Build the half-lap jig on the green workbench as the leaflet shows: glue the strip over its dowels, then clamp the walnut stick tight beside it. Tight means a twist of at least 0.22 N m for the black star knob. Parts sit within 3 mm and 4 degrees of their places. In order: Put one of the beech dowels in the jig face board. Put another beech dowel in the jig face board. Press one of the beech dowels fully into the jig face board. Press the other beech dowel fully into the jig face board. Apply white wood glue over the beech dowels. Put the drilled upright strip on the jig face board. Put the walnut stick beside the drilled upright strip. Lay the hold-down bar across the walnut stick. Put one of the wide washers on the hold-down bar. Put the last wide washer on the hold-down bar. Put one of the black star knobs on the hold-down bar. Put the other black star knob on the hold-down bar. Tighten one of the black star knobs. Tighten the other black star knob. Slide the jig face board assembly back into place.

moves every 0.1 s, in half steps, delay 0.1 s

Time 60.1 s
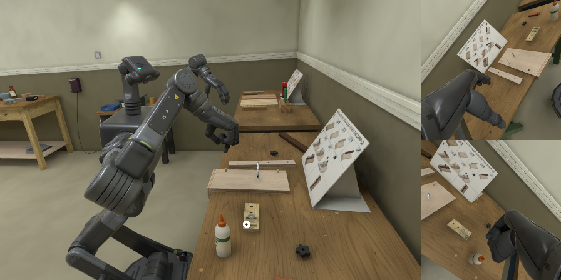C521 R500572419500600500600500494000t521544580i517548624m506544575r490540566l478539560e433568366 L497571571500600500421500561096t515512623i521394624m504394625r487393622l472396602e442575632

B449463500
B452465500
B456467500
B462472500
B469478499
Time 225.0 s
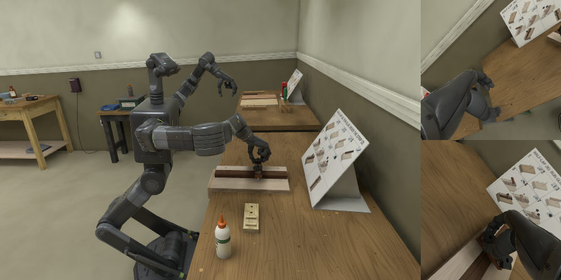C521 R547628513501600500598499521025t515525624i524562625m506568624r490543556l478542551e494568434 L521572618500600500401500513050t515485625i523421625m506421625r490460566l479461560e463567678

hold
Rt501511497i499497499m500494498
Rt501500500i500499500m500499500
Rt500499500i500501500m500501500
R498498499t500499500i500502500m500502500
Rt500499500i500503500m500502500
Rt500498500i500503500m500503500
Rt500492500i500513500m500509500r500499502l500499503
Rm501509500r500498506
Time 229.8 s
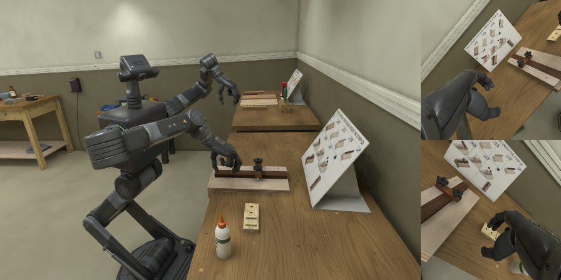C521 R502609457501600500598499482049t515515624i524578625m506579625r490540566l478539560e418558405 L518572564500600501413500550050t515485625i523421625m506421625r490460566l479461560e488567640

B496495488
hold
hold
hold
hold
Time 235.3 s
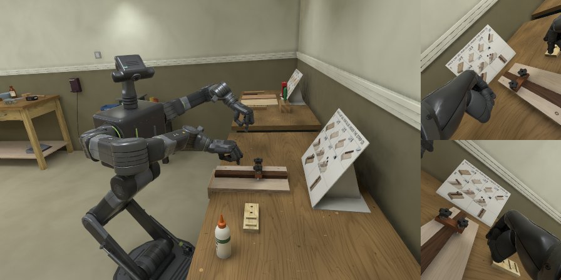C521 R521616482550586499585450483000t521544580i517548625m506544575r490540567l477539560e441573417 L539602533514598484420520556000t521456580i517452625m506456574r490460566l477461560e498573630

R502564504500500494500e512550508 L541562440488502490500
R497564500e506544505 L537556445488504490500
R493566499e505544504 L531550455489502491500
R496562499e505544504 L523540470
R497550500e503536505 L514528483495500496500
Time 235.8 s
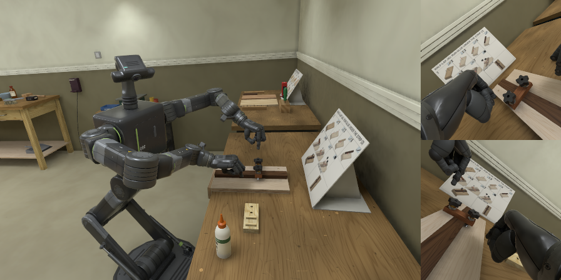C521 R522633483553585499583447483000t521544580i517548625m506544575r490540567l477539560e443585418 L549618519520595475423531555000t521456580i517452625m506456574r490460566l477461560e505577622

R497536500e502524504 L504524493
R497522500 L498518496
R498518499 L498508499
R497516497
R497516497i500499500
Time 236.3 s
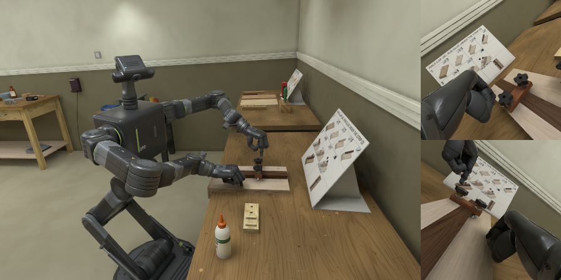C521 R522641483554584499583447483000t521544580i517548625m506544575r490540567l477539560e443589419 L550623517521594473423533555000t521456580i517452625m506456574r490460566l477461560e506579621

R497518497
L498500499
hold
hold
Ri500497499
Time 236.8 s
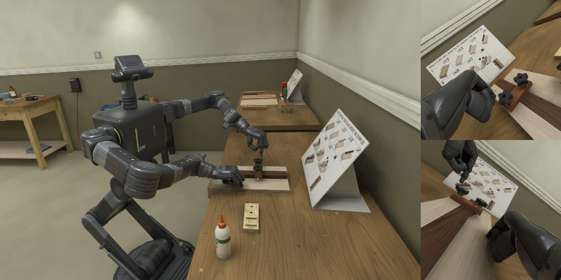C521 R522641483555584499582446483000t521544580i517549625m506544575r490540567l477539560e443591419 L550623517521594473423533555000t521456580i517452625m506456574r490460566l477461560e506579621

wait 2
Ri501497499
hold
Ri501496499
Ri500497499
hold
Ri500496499
L501498496
Ri501495498
Ri501496499 L501498496
Ri500497499
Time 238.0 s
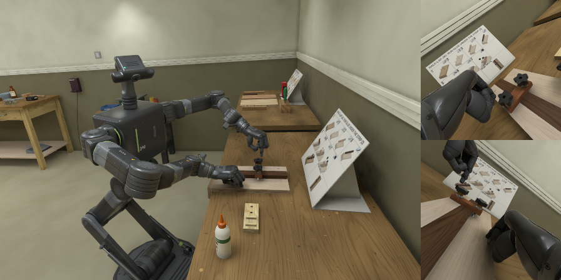C521 R522641483555584499582446483000t521544580i517548625m506544575r490540567l477539560e443591419 L550623517521594473423533555000t521456580i517452625m506456574r490460566l477461560e506579621

hold
Ri500497499
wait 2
Ri501496498
hold
Ri501495498
R500518497i501493497
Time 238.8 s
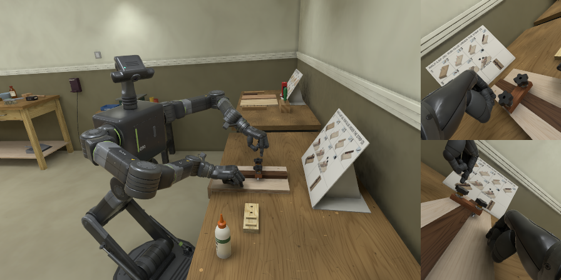C521 R522641483555584499582446483000t521544580i517550625m506544575r490540567l477539560e443591419 L550623517521594473423533555000t521456580i517452625m506456574r490460566l477461560e506579621

Ri501494498
Ri501493498
hold
hold
hold
L502510501
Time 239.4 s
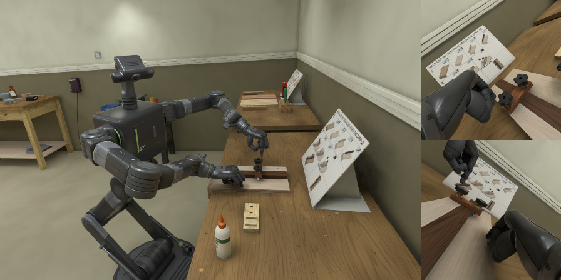C521 R522641483555583499582446483000t521544580i517548625m506544575r490540567l477539560e443591419 L550623517521594473423533555000t521456580i517452625m506456574r490460566l477461560e506579621

L500520506
L500526506
L499522502
L498514496
L498504493
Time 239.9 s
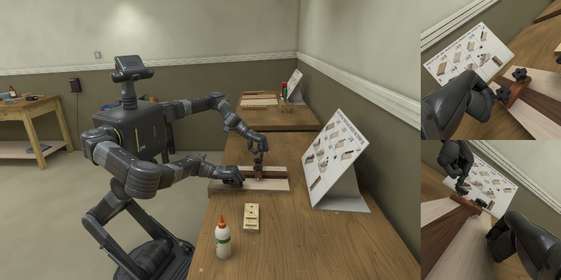C521 R522641483555584499582446483000t521544580i517548625m506544575r490540567l477539560e443591419 L550628518521594473423533555000t521456580i517452625m506456574r490460566l477461560e506582621

L501498490
L503498487
L506498478
L504498471
L499498467
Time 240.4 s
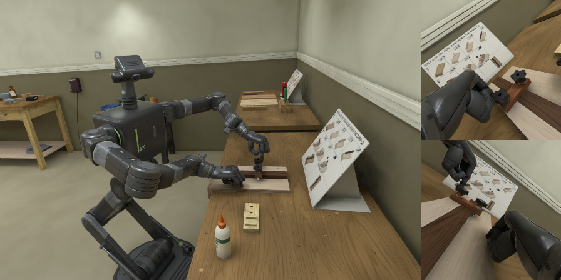C521 R522641483555584499582446483000t521544580i517548625m506544575r490540567l477539560e443591419 L551628514521594473423533555000t521456580i517453624m506456574r490460566l477461560e508582618

L491500468
L482500471
L476500479i500499500
L469498487
L467498495i501503499
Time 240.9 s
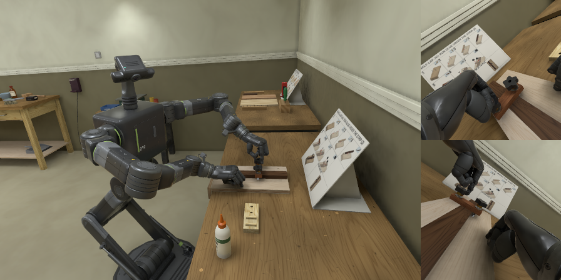C521 R522641483555584499582446483000t521544580i517548624m506544575r490540567l477539560e443591419 L547628509521594473423533555000t521456580i517448626m506456574r490460566l477461560e510582614

L469498505i501505499
L473498513i501507498
L479498521
L486500528i501509497
L498500533i500505498
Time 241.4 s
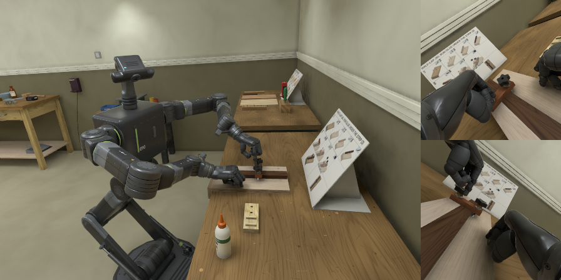C521 R522641483555583499582446483000t521544580i517548625m506544575r490540567l477539560e443591419 L541628512521594473423533555000t521456580i517452624m506456574r490460566l477461560e508583618

L507498532i500504499
L515498529
L523498522
L528500514i500498500
L532500506i499496501
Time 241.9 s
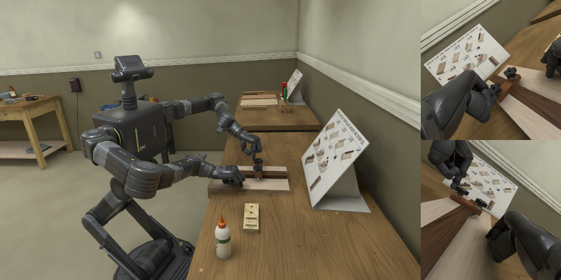C521 R522641483555583499582446483000t521544580i517548625m506544575r490540567l477539560e443591419 L543628518521594473423533555000t521456580i518459622m506456574r490460566l477461560e505583623

L531500498i499493502
L529498488i498492503e510492485
L524498476
L519498466i498493503
L509498463i499494502
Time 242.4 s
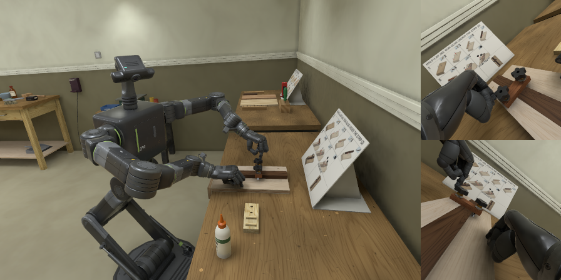C521 R522641483555584499582446483000t521544580i517548625m506544575r490540567l477539560e443591419 L551628516521594474423533555000t521456580i518454623m506456574r490460566l477461560e507582620

L497500463i499500500
L489500467i499497501
Ri501495497 L482500471i499499501
L474500478i501506498
L471500485i502510496
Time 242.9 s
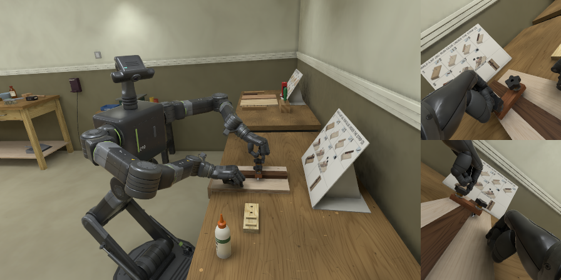C521 R522641483555583499582446483000t521544580i517548625m506544575r490540567l477539560e443591419 L549628510521594473423533555000t521456580i516448626m506456574r490460566l477461560e510582615

Ri500499499 L470502495
Ri501493498 L468502507i502512495
L473502519i502511496
L479500524i501506498
L488500529i501507497
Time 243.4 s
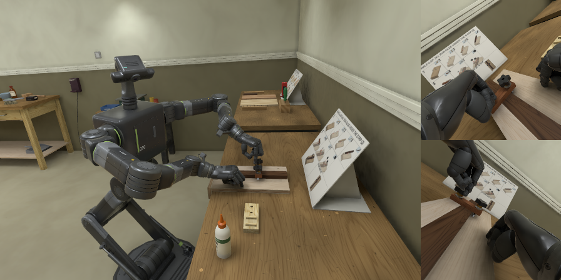C521 R522641483555583499582446483000t521544580i517549625m506544575r490540567l477539560e443591419 L542628511521594473423533555000t521456580i519458622m506456574r490460566l477461560e509584616

Ri501494498 L497500531
L505500531e482492527
Ri501492497 L512498526i499495503
L520498520i498492504
L526500512i499492503
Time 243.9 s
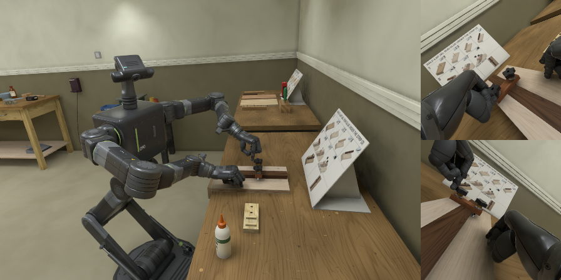C521 R522641483555583499582446483000t521544580i517548625m506544575r490540567l477539560e443591419 L543628518521594473423533555000t521456580i518459622m506456574r490460566l477461560e505583622

L529500504i499495502
L531498495i500498501
L529498485i499495502
L522500477i499496501
L515500471i499495502
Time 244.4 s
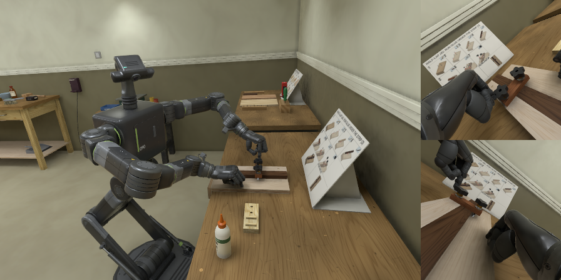C521 R522641483555583499582446483000t521544580i517548625m506544575r490540567l477539560e443591419 L550628517521594473423533555000t521456580i518455624m506456574r490460566l477461560e506582621

L509500468
L499500465
L490500465i499496501
L481500470
L474500478i499497501e507496485
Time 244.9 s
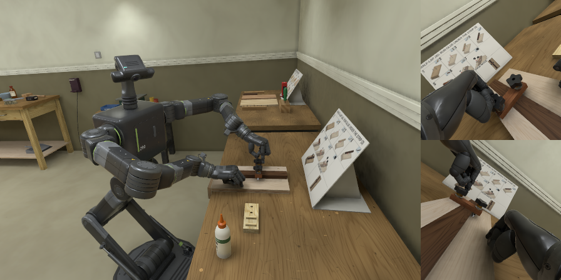C521 R522641483555583499582446483000t521544580i517548624m506544575r490540567l477539560e443591419 L550629510521594473423533555000t521456580i517451625m506456574r490460566l477461560e510583614

L469500487
L469498497
L469498505
L473496513
L478498523
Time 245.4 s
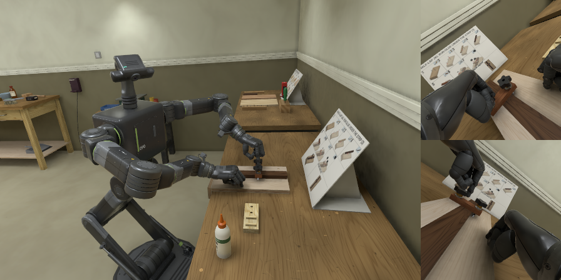C521 R522641483555583499582446483000t521544580i517547624m506544575r490540567l477539560e443591419 L543629509521594473423533555000t521456580i516446626m506456574r490460566l477461560e510583615

L485498529i501504499
L498498536
Ri501494497 L510500538i500506498
L519500533i500505498
Ri501493497 L525502527
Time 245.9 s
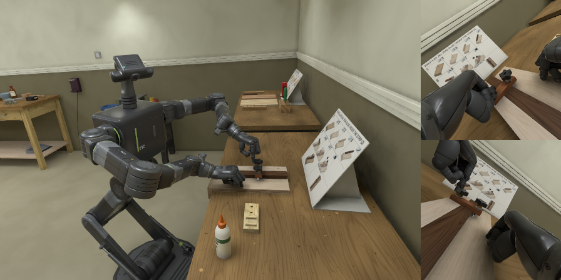C521 R522641483555583499582446483000t521544580i517548625m506544575r490540567l477539560e443591419 L541628516521594473423533555000t521456580i517454624m506456574r490460566l477461560e506583620

Ri501495499 L531500516i500503499
Ri501496499 L532500506i500501500
Ri501494498 L532500496i499498501
Ri501491497 L530498486
L525498477i499496502
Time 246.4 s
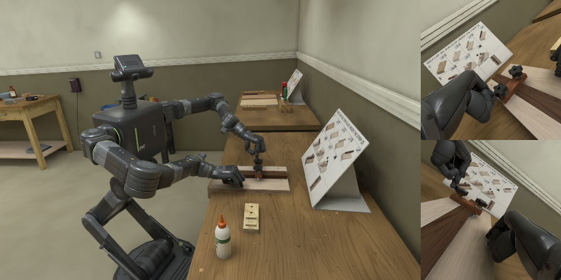C521 R522641483555583499582446483000t521544580i517549625m506544575r490540567l477539560e443591419 L548629519521594473423533555000t521457580i518459622m506456574r490460566l477461560e504583623

L519498469i499495502e518494473
Ri501493498 L507500464i499495502
L497500461i499495502
L488500465i499494502
L481498470
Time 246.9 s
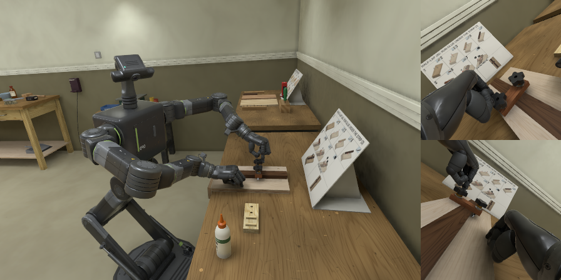C521 R522641483555583499582446483000t521544580i517548624m506544575r490540567l477539560e443591419 L551629512521594474423533555000t521456580i517452625m506456574r490460566l477461560e509582617

L484498481i499497501
Ri501492497
hold
Ri501493497
Li500502499
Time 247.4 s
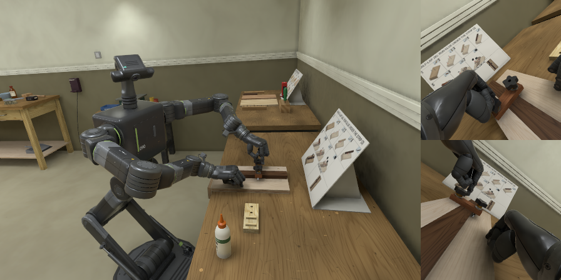C521 R523641483555583499582446483000t521544580i517547624m506544575r490540567l477539560e443591419 L549629509521594473423533555000t521456580i516447626m506456574r490460566l477461560e510583614

Ri501494498 Li500503499
Ri501493497 Li501505499
Li501508498
Ri501495498 Li501506498
L491498498
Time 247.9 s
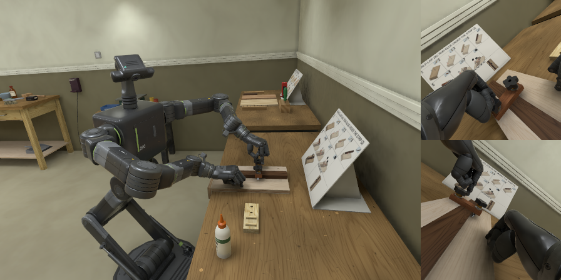C521 R523641483555584499582446483000t521544580i518546624m506544575r490540567l477539560e443591419 L549629509521594473423533555000t521456580i517449625m506456574r490460566l477461560e510583614

L480498493
L470496495i501507498
L467496501i501509497
L470496511
L473498519i501508498
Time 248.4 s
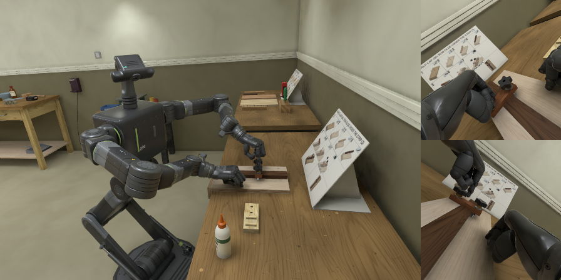C521 R523641483555584499582446483000t521544580i518546624m506544575r490540567l477539560e443591419 L543629509521594473423533555000t521456580i517451625m506456574r490460566l477461560e510584614

Ri500496498 L481498525i501507498
L488498529
Ri501496499 L497498531
L506500529
Ri500497499 L515500526i500499501
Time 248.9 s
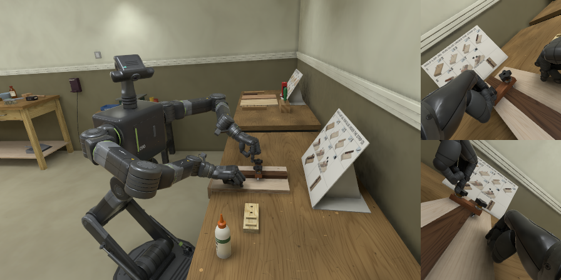C521 R522641483555584499582446483000t521544580i518547624m506544575r490540567l477539560e443591419 L541628516521594473423533555000t521456580i518458622m506456574r490460566l477461560e506584621

L520498520i499497501
Ri500497498 L525498514i499498501e494490510
L527498505i499496501
L528500495i500499500
Ri500498499 L526502488i499497501
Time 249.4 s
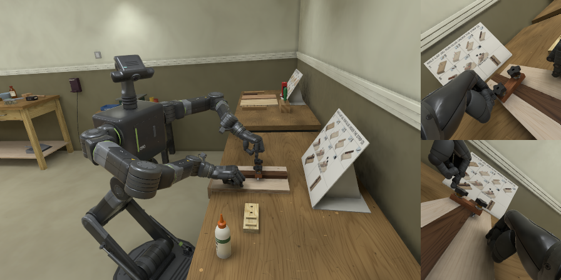C521 R522641483555584499582446483000t521544580i517547624m506544575r490540567l477539560e443591419 L547628519521594473423533555000t521456580i518457622m506456574r490460566l477461560e505582623

L523502480i499497502
Ri500499499 L518502473i499496502
Ri500500499 L511500469i499495502
L502500467
Ri500501500 L493500468i499495501
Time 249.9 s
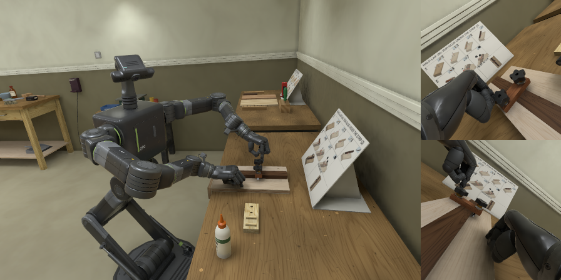C521 R522641483555584499582446483000t521544580i517547624m506544575r490540567l477539560e443591419 L551629514521594473423533555000t521456580i517453624m506456574r490460566l477461560e508583617

L485498468
Ri499502500 L477498475
Ri499502500 L472498481i499497501
Ri499503501 L468500491i500498501
Ri499504501 L467500498
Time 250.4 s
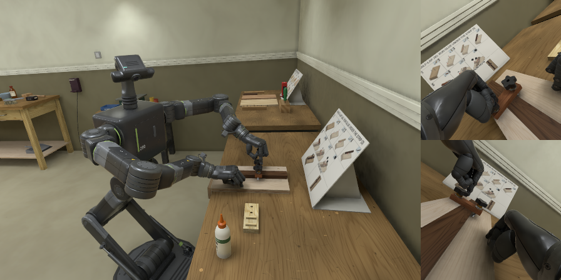C521 R522641483555584499582446483000t521544580i517548625m506544575r490540567l477539560e443591419 L547629508521594473423533555000t521456580i516447626m506456574r490460566l477461560e510584614

L469500508e495496512
Ri499502500 L473500516i500502500e490494518
Ri499503500 L480500523i500503499
Ri499502500 L489500528i500506498
L500500534i500507498
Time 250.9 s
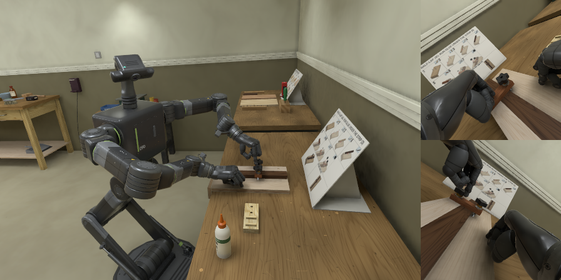C521 R522641483555584500582446483000t521544580i517549625m506544575r490540567l477539560e443591419 L540629511521594473424533556000t521456580i517445627m506456574r490460566l477461560e508583617

L510500538i500507498
Ri499503500 L514500533i501508498
Li501508497
Li501509497
hold
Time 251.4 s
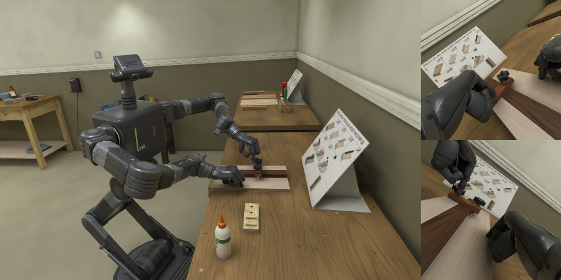C521 R522641483555584500582446483000t521544580i517551625m506544575r490540567l477539560e443591420 L540629515521594472424533556000t521456580i518447626m506456574r490460566l477461560e505583621

L514500515
L514500515503496500500i500512496
Li501512495
Li501512496
Li501511496
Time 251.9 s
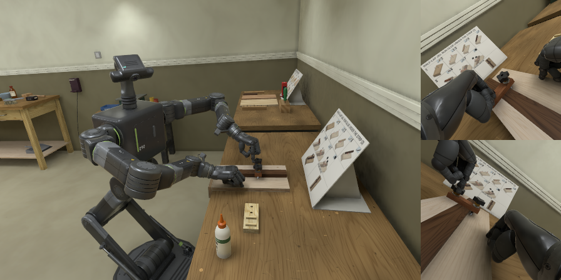C521 R522641483555584500582446483000t521544580i517551625m506544575r490540567l477539560e443591420 L541629515521594472424533556000t521456580i518455623m506456574r490460566l477461560e505583622

L508498512
L507492514
L504482517i501506497
L505470512
L505464494i500501500
